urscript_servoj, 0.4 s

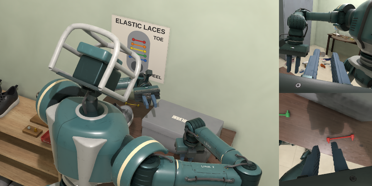R joints 84 43 -95 116 -101 74 21, 419 -116 67, 12 15 -98, 80 -61 0, 24. L joints 57 40 -58 82 -22 90 -91, 408 95 233, -55 -83 6, -83 55 -9, 23. Torso joints 405. Base. Camera -545 -763 1113, 60 59 -54, 73 -68 7
servoj([1.4713, 0.7549, -1.6510, 2.0170, -1.7712, 1.2874, 0.3642]) # right
rq_move(199) # right
servoj([0.9950, 0.7064, -1.0156, 1.4280, -0.3831, 1.5704, -1.5833]) # left
rq_move(201) # left
set_torso([0.405])
set_base([0.000, 0.000, 0.0000])

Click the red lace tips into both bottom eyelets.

servoj([1.4611, 0.7568, -1.6472, 2.0178, -1.7965, 1.2789, 0.4475]) # right
servoj([1.0385, 0.6646, -1.0955, 1.3681, -0.4784, 1.7057, -1.5387]) # left
set_base([0.000, 0.000, 0.0001])
